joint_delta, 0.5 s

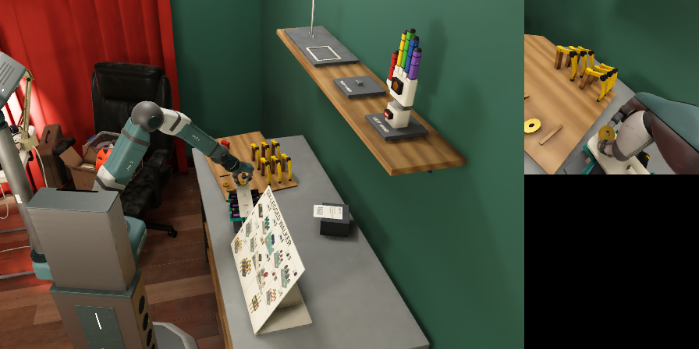R joints 48 30 110 2 16, 471 -414 115, 15 8 -99, 49 -87 0, 13, tips 15 27 124, 16 66 125, 7 45 62. Torso joints 602. Base. Camera -1068 -619 1258, 81 7 -58, 8 -100 0

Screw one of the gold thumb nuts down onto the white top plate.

R500502500499499506t500495500i500505500m500500500 B500500500
